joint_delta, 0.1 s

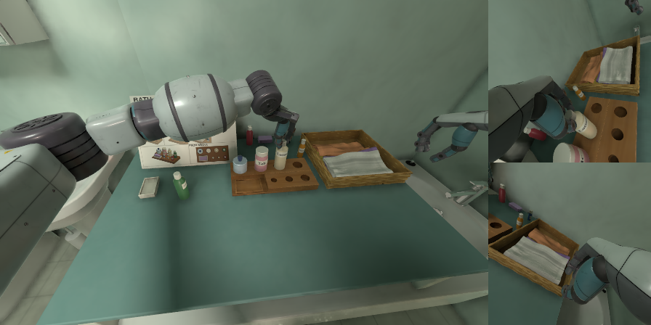R joints -19 80 60 107 81 -61 9, 616 -638 188, 5 0 -100, 100 0 5, 26, tips 22 35 153, 30 81 154, 6 82 155. L joints 115 17 -82 95 60 -62 37, 766 -204 153, 6 -4 -100, -71 70 -7, 11, tips 21 -41 153, 30 -78 154, 6 -67 155. Torso joints 371. Base. Head -6 41. Camera 239 -8 528, 75 -7 -66, -10 -100 0

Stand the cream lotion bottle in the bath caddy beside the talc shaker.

R500500500500500500500501t500499500 L498500499500498501500489t504484495i499515495m500500500 B500500500
